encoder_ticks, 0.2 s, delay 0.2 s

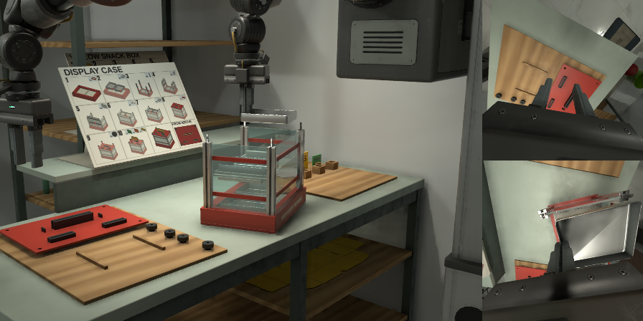R joints 99 11 -111 89 -71 10 59, 545 -101 256, 0 0 -100, -95 -32 0, 2. L joints 93 34 -124 45 -67 24 22, 633 483 215, 0 0 -100, 99 11 0, 40. Torso joints 916. Base. Camera -358 1064 454, 61 -76 -22, -78 -62 0
3178,2175,784,3061,1243,2157,2723,2,3110,2430,633,2566,1280,2325,2301,40,916,0,0,2048

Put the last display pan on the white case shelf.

3147,2146,775,3010,1254,2147,2719,0,3110,2431,634,2567,1280,2324,2302,40,916,0,0,2048
